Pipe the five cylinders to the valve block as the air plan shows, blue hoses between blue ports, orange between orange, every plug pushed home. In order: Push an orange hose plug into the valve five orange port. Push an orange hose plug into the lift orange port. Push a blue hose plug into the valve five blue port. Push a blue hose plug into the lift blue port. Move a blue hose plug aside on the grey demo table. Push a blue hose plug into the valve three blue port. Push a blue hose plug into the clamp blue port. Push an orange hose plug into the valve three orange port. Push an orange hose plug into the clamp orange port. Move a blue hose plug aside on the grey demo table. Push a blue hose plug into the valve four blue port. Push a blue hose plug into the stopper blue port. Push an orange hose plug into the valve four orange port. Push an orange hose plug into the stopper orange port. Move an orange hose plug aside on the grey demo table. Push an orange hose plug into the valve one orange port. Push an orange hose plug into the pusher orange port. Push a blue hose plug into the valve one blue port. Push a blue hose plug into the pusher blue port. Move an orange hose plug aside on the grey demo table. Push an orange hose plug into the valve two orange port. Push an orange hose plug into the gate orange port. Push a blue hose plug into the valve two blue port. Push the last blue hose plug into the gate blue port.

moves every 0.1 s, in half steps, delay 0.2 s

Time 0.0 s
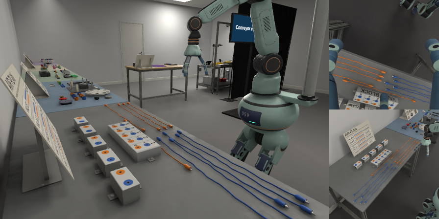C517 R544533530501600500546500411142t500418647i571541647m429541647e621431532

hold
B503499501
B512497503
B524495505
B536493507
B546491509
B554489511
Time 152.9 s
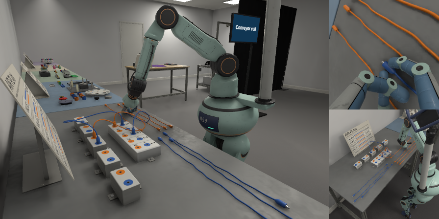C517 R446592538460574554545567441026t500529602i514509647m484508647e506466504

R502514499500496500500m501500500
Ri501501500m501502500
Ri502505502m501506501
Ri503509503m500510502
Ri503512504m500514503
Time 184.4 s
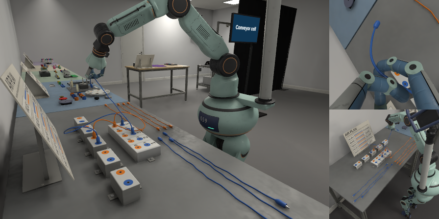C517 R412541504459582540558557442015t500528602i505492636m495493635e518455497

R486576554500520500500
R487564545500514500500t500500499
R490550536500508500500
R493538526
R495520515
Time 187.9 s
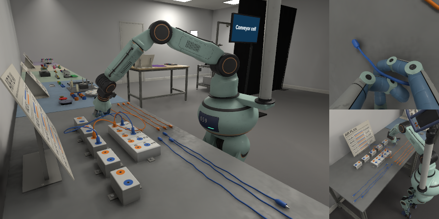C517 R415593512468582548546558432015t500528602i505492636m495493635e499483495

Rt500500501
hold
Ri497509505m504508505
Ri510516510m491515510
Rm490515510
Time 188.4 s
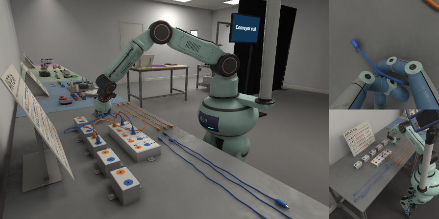C517 R415593512468582548546557432015t500528602i505492636m495493635e499483495

hold
Rt500500499
hold
hold
hold
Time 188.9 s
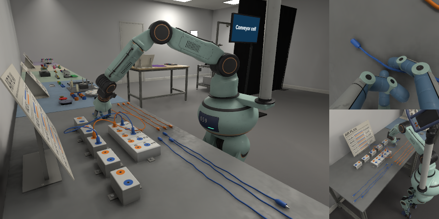C517 R415593512468582548546557432025t500528602i515508646m486508646e499483495

Rt500500501
hold
hold
R499474503503498503500
R494452507509494507500
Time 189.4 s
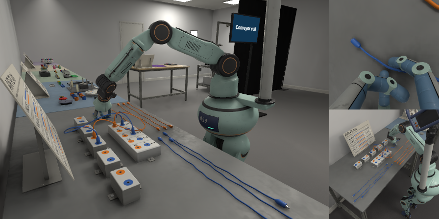C517 R415593512468582548546557432025t500528602i515508646m486508646e499483495

R486452514511494507500
R477466523509494507500
R472476527508494505500
R477484523506496504500
R485492512503498503500
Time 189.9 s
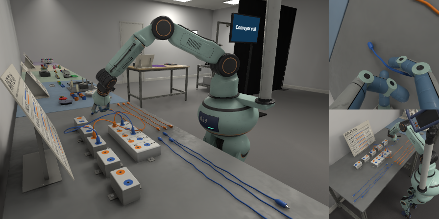C517 R411583516461576552545565439026t500528602i515508646m485509646e501479496

R495496504
hold
hold
hold
hold
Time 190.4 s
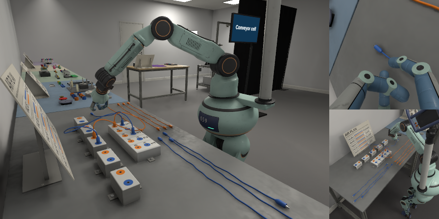C517 R409581519459575553545567441025t500528602i515508646m485509646e500479497

hold
hold
hold
hold
hold
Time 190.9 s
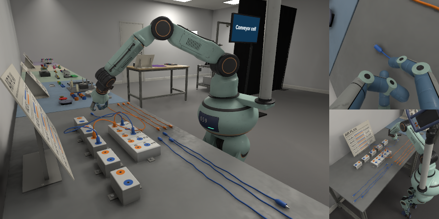C517 R409581519459575553545567441025t500528603i515508646m485509646e500479497

R485510516500498500500
R467520531500496500500
R459524540500494500500
R461522540501494502500
R463520539501494502500
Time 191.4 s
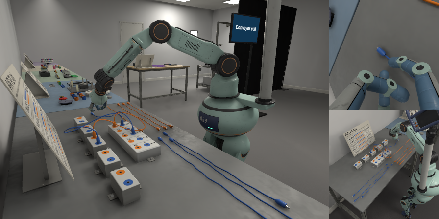C517 R404584523459575552547567442026t500528602i515508646m485509646e498482499

R466520534
R477526523
R492530507500498500500
R500526500
R500522500
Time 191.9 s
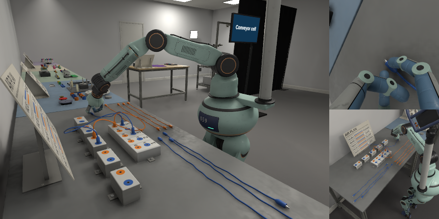C517 R397591532457575551548567443026t500528602i515508646m485509646e494492505

R500514500
Ri500502501m498502501
Ri501505503m497505503
R500508500500500500500i501508504m496507504
Ri502511504m495510504
